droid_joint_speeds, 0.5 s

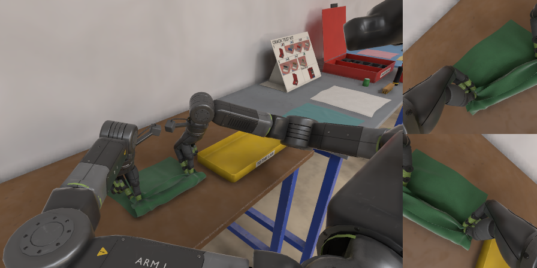R joints 81 9 -60 73 52 -96 53, 587 -6 826, -35 7 -93, 94 1 -35, 0, tips 14 39 125, 24 48 125, 3 47 126, -10 43 56, -22 42 51. L joints 99 38 -89 83 -100 76 -131, 588 182 830, -35 -8 -93, -94 -1 35, 0, tips 16 -40 125, 23 -52 125, 5 -48 126, -10 -43 56, -22 -42 50. Torso joints 181. Base. Camera 46 420 1353, 65 -58 -50, -67 -75 0

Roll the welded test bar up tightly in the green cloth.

[0.02, -0.04, 0.00, -0.12, -0.01, 0.05, -0.06, 1.00, 0.000, 0.000, 0.000, 0.000, 0.000, 0.000, 0.000, 0.000, 0.000, 0.000, 0.000, 0.000, 0.000, 0.000, 0.000, -0.02, -0.05, 0.00, -0.11, 0.00, -0.02, -0.06, 1.00, 0.000, 0.000, 0.000, 0.000, 0.000, 0.000, 0.000, 0.000, 0.000, 0.000, 0.000, 0.000, 0.000, 0.000, 0.000, 0.000, 0.000, 0.000, 0.000]
